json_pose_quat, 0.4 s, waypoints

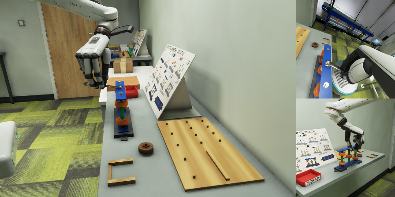R 518 9 961, -1 -9 -100, -75 -66 7, 8, tips 21 49 176, 34 77 178, 9 78 177, -14 61 79, -31 59 72. Base. Camera 313 -785 1192, 43 83 -35, 88 -47 -2
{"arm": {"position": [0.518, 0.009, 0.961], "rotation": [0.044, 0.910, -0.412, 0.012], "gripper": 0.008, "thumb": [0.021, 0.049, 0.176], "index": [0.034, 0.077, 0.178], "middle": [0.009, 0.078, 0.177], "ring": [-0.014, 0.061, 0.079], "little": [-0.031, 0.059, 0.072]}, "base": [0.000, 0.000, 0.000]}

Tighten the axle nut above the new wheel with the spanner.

{"arm": {"position": [0.521, 0.012, 0.961], "rotation": [0.042, 0.902, -0.430, 0.012], "gripper": 0.000, "thumb": [0.022, 0.069, 0.170], "index": [0.031, 0.065, 0.172], "middle": [0.008, 0.069, 0.172], "little": [-0.030, 0.059, 0.073]}}
